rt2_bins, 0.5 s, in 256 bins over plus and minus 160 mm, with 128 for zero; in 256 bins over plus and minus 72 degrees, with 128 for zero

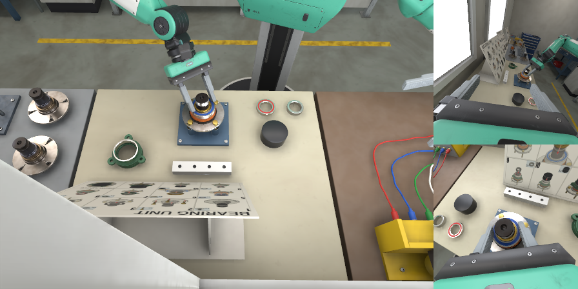R 487 -121 108, 42 52 -75, 77 -64 -1, 54. L 502 320 306, 40 -89 -24, -91 -41 3, 110. Camera 891 64 717, -43 -15 -89, -34 94 0

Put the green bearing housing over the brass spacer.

0 126 112 149 128 129 122 52 128 128 128 128 128 128 0
